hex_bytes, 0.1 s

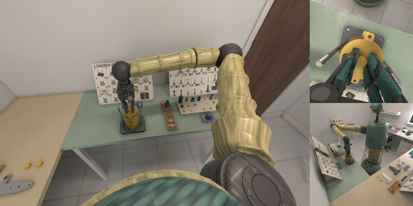R -145 503 478, -1 100 -1, -99 -1 -15, 21. Base. Head -33 44. Camera 1448, 0 70 72, 100 0 0

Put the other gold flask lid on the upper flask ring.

7FC80481E800800800FFF800800800800800
